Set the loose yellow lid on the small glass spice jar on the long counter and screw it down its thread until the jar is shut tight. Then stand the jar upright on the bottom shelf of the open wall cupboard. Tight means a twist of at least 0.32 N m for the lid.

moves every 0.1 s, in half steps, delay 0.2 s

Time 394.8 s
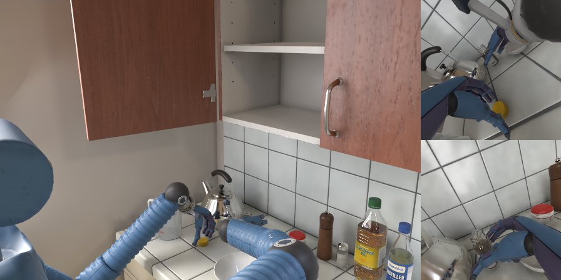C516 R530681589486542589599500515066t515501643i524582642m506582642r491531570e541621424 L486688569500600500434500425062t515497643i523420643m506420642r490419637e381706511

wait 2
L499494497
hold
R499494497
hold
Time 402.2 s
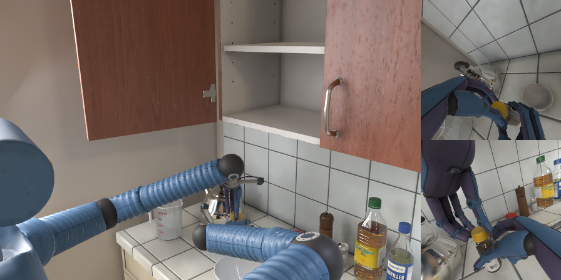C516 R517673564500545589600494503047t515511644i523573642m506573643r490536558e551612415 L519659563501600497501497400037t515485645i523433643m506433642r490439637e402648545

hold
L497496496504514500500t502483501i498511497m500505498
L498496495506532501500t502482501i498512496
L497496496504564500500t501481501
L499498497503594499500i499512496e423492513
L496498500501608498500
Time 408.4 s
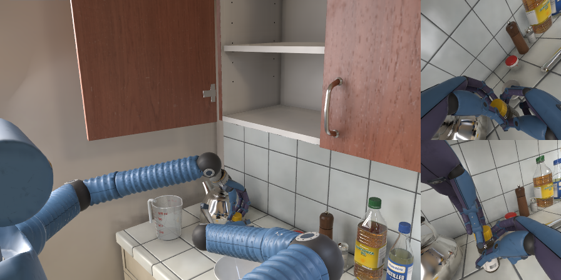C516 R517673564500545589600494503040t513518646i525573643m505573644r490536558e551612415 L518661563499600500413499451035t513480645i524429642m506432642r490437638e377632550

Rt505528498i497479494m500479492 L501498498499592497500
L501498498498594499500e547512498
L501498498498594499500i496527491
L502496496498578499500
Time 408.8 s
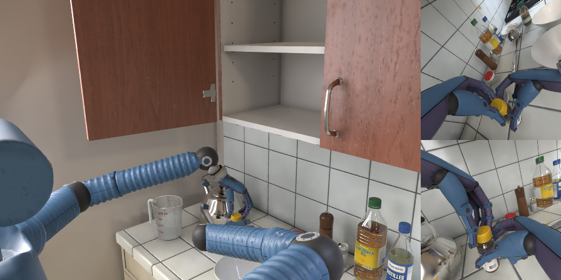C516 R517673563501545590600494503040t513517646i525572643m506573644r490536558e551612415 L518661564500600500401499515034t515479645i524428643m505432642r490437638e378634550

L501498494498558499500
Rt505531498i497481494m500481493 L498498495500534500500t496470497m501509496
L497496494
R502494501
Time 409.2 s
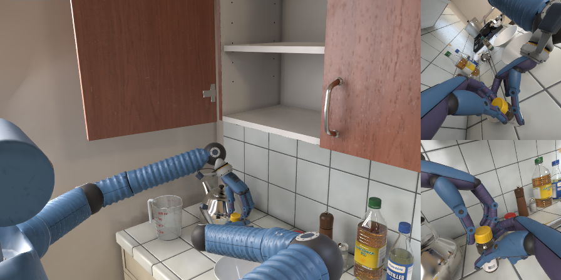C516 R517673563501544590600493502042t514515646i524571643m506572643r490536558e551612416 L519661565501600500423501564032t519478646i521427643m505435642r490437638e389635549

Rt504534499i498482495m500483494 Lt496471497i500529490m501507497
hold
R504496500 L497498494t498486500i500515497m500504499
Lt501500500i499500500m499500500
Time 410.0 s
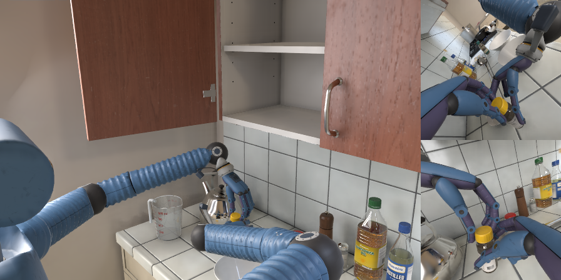C516 R516673563501544590600493502041t514515646i524571643m506572644r490536558e551612416 L519661564501600500427501568035t516479645i521425644m504434642r490437638e390635549

Lt501505500i500497499m501495499r500495500
Lt499514499i501493499m502490500r500489500
Lt498516498i502494499m502490500r500489500
Rt503529498i497480494m499481493 Lt498509498i502499500m502493500
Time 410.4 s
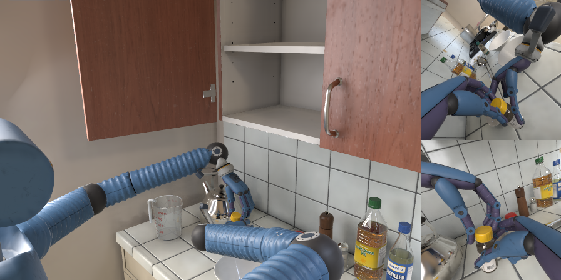C516 R517673563501544590600493502041t515516646i524572643m506572644r490536558e551612415 L519661564501600499428501569040t518482645i521424643m504430642r490434638e390635549

L498496492504496500500t498501499i501503500m500499500
L497498485513488500500i500504500m500502500
L498498483515472501500i500503500m499503500
L499494488508452498500i500503500m500502500e464492503
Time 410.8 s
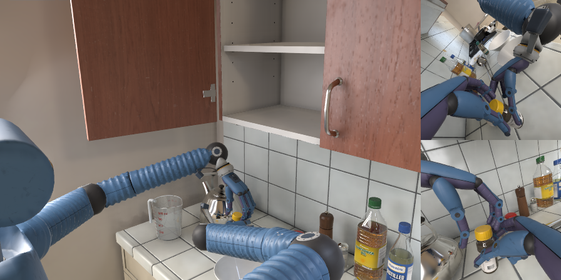C516 R517673564500545589600494503040t517517646i523573643m505572644r490536558e551612415 L518661564500600501427500568060t516495643i523420642m507420642r490423638e389635549

L499496493503438495500
Rt500528498i498478493 L498496495501434494500
L498496495500450496500
L500496496499476497500
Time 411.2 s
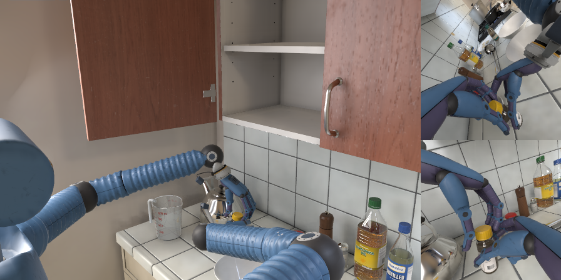C516 R517673564500545589600494503040t517517646i523573644m505572644r490536558e551612415 L518661562499600507409496542056t515494644i523423642m506423642r490423638e382633550

hold
hold
hold
L499494497t500498500i500502500m500501500r500502500
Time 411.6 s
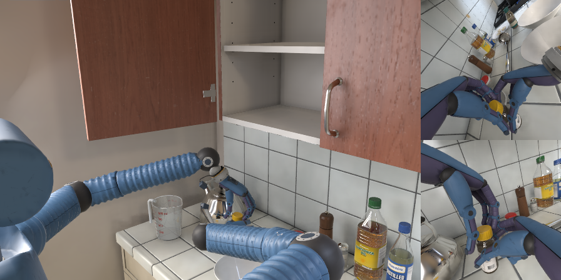C516 R517673564500545589600494503040t516517645i524573644m505572644r490536558e551612415 L518661562500600507402498520055t515494644i523424642m506423642r490423638e378633550

L499492497t500495500i500505500m500505500r500506500
Lt500492501i500508500m500508500r500509500
Lt500490500i500510500m500499500r500510500
L494494506494508499500t500494500i500501500m500501500r500504500
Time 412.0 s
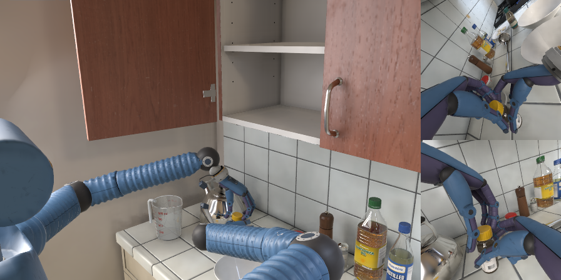C516 R517673564500545589600494503041t515517645i524573644m505572644r490536558e551612415 L518661562500600507402498520049t515489644i523427642m506425642r490427638e378633550

L490492515487522500500t500494501i500503499m500502499
L492494516490544502500t500484501i499512496m500508498
L495496509496562503500t501470499i498519494m500511497
L499496502499562502500t501470498i498520494m500511497e549504497
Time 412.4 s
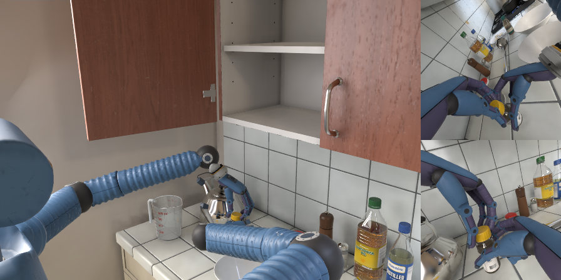C516 R517673564500545589600494503041t515516645i524572644m505572644r490536558e551612415 L517661564500600501405500531039t515480645i523428643m506426642r490433638e379634550

L498494499500552500500t499469497i498524493m500514496r500501500
Rt501530499i498480494 L497494496500532500500i498526492m500515496r500503500
L496496498t496471497
hold
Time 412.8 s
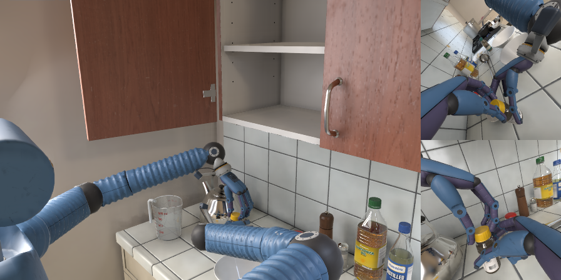C516 R516673564501545589600493502042t516515645i524572643m505572644r490536558e550612416 L517661565501600501424500565034t519475646i523427643m505427642r490433638e387634549

Rt500530498m501482494
Lt495472496
L499496497499512502500
L501496498499528502500t494472496m502515495
L501498498500530500500
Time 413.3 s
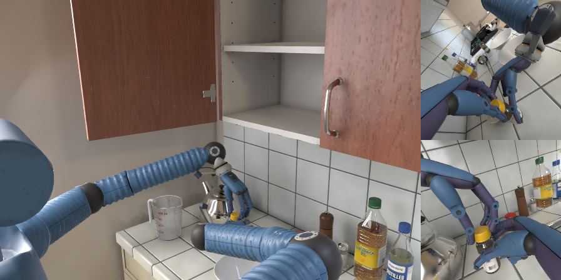C516 R516673564501545589600494502042t516514645i524572643m506572644r490536558e550612416 L517661565501600501425500566033t519475646i523427643m504427643r490436638e388635549

L501498498502518501500t493471496m502514495
hold
L497494496i498523492
Rt500530499m500485494 L497496496500504500500
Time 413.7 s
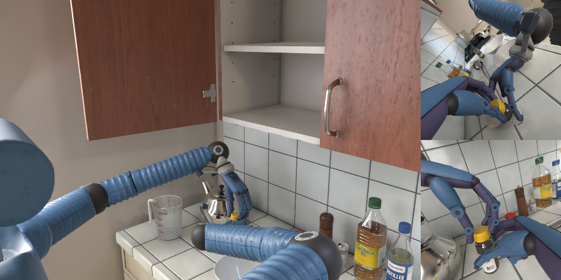C516 R517673564501545589600494502041t515515645i524572643m506571644r490536558e550612416 L518661565500600500435500576034t516476646i523429643m506427643r490436638e392635549

hold
Rt500522500i498485496m500489496
Rt500507501i500495499m500496499 Lt500469497i497521494
Rt501500500i500501500m500500501 L500496496
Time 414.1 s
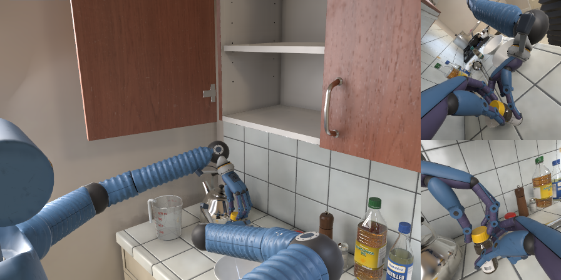C516 R517673564501545589600494502041t515515645i524572643m506570643r490536558e551612416 L517661565500600501436500577034t513477645i524430642m506427643r490436638e392635549

Rt500499500m500501500
Lt503468497r500505498
Rt500499500i500500499m500501500 Lt506472498i498517494m500514496
Rt501497500i500502500m500503500 Lt507480500i498513496m500512497r500505498
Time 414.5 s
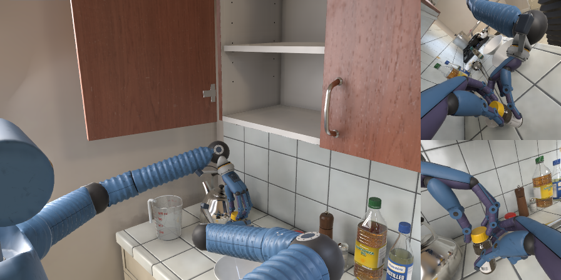C516 R517673563501545589600494502044t515514645i523574643m506571644r490536558e551612415 L517661565500600501436499577034t509477645i524431643m507427643r489435638e392635549

Rt501493499i500505499m500507499r500498503 Lr500503499
Rt501491499i500505499m500506499r500498506 Lt505479499r500501500
Rt500494499i500501499m500503499r501498507 Lt504478499r500499501
R499498497t499499500r501499507
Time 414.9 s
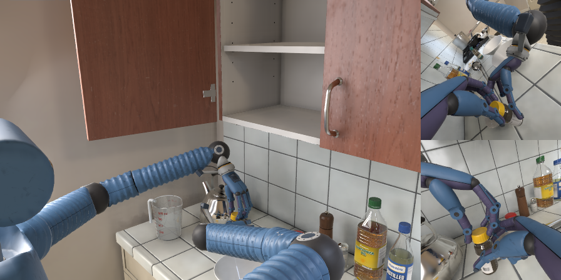C516 R517673564500545589600494503051t515510644i523577643m506575643r490535559e551612415 L517661565500600501437500577035t513479645i524431643m507427643r489438637e393635549

R498500504i500498500r501498506
R497500510m500499500
R498498508r500499502
hold
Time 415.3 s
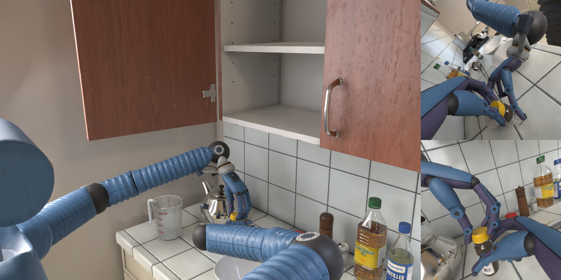C516 R517673564500545589600494503058t515505644i523578642m506578642r492532568e550612416 L517661565500600501437500577035t514479645i524431643m507428643r489437637e393635549

hold
Lt504478499m499510496
hold
hold
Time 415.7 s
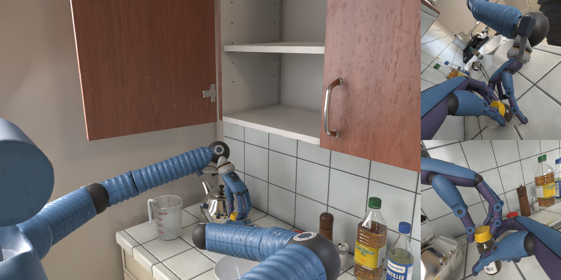C516 R516673566500545589600494503057t515505644i523577642m506577642r492531570e550613417 L517661565500600501437500577035t514479645i524431643m507428643r489437637e393635549

hold
Rt500499500m500499500
Rt500502500i500496500m500496500
Rt500506500i500493500m500492500
Rt500510501i500490500m500490500
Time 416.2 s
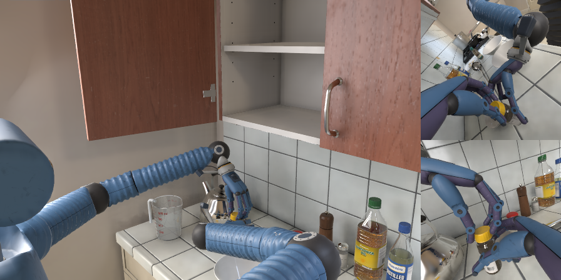C516 R517673565500545589600494503057t515505644i523577642m506577642r492531570e550613417 L517661565500600501437500577035t516479645i524431643m506428643r489437637e393635549

Rt500499500i500490500m500499500
Rt501507501i500497499m500496498
Rt501522502i499493497m500490495r500501497
Rt502537501i498488495m499485494r500500496 L499494497500510500500
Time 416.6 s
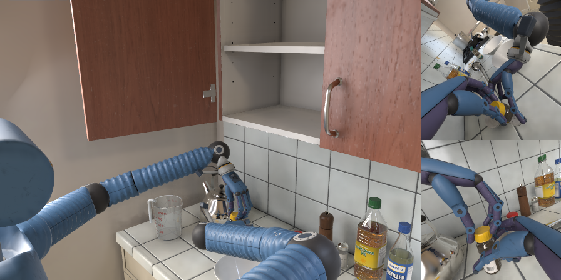C516 R517673565500545589600494503048t514507644i524570643m506571643r492531570e550613417 L517661565500600501437500577035t516479645i524431643m506428643r489437637e393635549

Rt502537500i498484495m499483493r500500496 L501496498499524502500
Rt502535499i498482495m499481493r500501496 L501496498497532501500t501476499i498515495
Rt502532499m500480493r500501496 L501496498497534501500t500472498i498518494m501511496
L499496497499534502500t499469498i498520494m501512496
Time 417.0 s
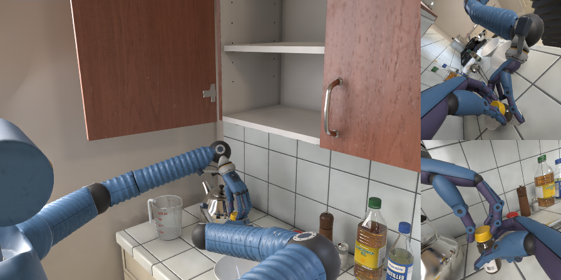C516 R516673565500545589600494503042t514514646i523571642m506571642r492532566e550613417 L518661565500600500443500582035t517479645i523431643m505428643r489437637e395635549

Ri498481494r500501497 L499496497501532503500t499467497i498521493e540490494
L499496497500524500500m501513495
Rt501530498r500501497 Lt498470497m501514495r500501499
hold
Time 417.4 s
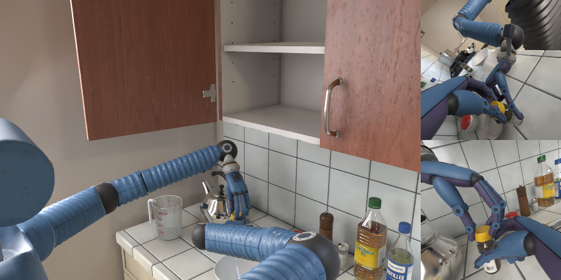C516 R516674565501545589600494502040t515516647i524571642m506571642r492533562e549613417 L518661566499600499464500593032t518476646i523431643m505428643r489437637e402634548

Rr499501498 Lt496470497
hold
L499496497499506502500r501502500
L499496497499516502500
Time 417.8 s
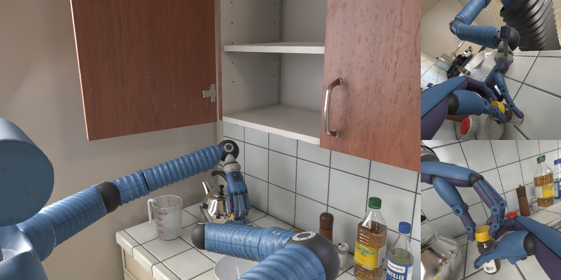C516 R516674566501545589600494502040t515516646i524571642m506571642r491535559e549613417 L518661566500600499468501595032t518476646i523431643m505427643r489438637e403633548

L499496497500528500500t495470496r500501500
Rt499530498r500501499 L500496496500530500500m501515495r500499500
L501496498499526502500
L499496497501516503500t493471497
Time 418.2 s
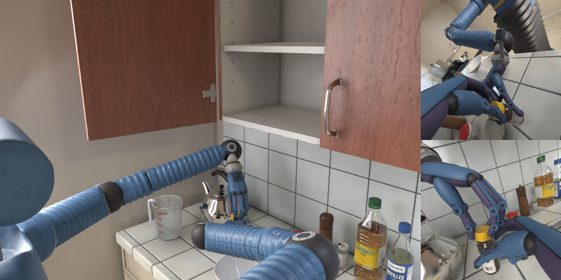C516 R516674566501545589600494502040t516516646i523571642m506571642r491535558e549613417 L518661566500600499480501598031t518475646i523431642m506427643r489438637e406633547

hold
Rm500482494
Lt492472496r501501500
L499496497t495474496i499519494m501515495
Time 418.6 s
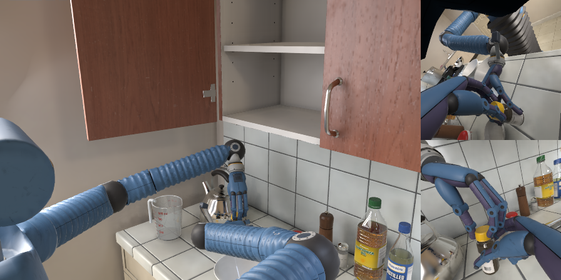C516 R516674566501545589600494502040t516515646i523571642m506571642r490536557e549613417 L518661566499600499488501599031t518474646i522431642m506427643r489438637e409632547

Rt497525499i498483496m500484495 Lt496487499i499509498m500507498r501500500
Rt497522499i499485496m500485495 Lt500499500i499500500m499500500r500499500
Rt497520499i499486496m500486496 Lt500500501i499499500m500499500
Rt499518500m501487496 Lr500498500
Rt500517500i499488497 Lt498501500i500500499m501500499r500497500
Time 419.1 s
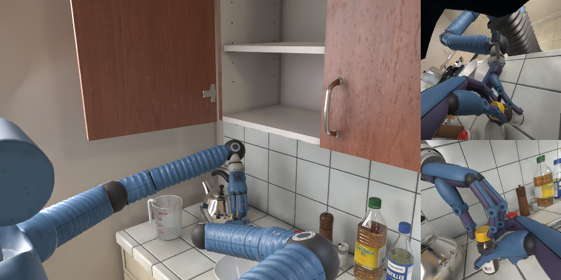C516 R517673566501545589600494502041t514515646i523571642m506571643r490536557e549613417 L518661566498600499488501599033t519475646i522430643m505426643r489438637e409632547

Rt501517500m500487496 Lt498502500m500499500r500497500
Rt502516500 Lt498507500i500496500m500495500r500492500
Rt502515500m499488496 Lt496517498i501492500m500492499r501487501
Ri498488497 Lt497518497i501491500m500493499r501487501
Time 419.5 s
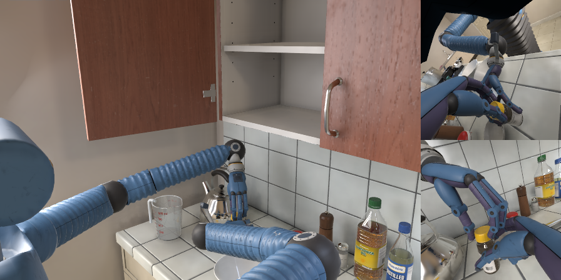C516 R517673566500545589600494503042t512514645i524571643m507571643r490536557e549613417 L518661566498600499489501599036t519477646i522428642m506425643r488436637e410632547

Ri498489497 Lt498512497i501496499m500498499
Rt502516501 Li500501500m500501500
Li500502500m500503500r500499500
L501492494m500503500r500499500
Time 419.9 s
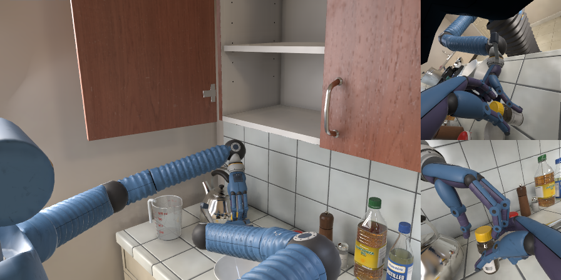C516 R517673565500545589600494503043t512513645i524571643m506571644r490536557e550613417 L518661566498600499489501599063t515496644i523419642m506417642r489422638e410632547

L505488491
L502470492501492498500
Rt503515501 L496444498503478495500
L476430519503470486500e451482515
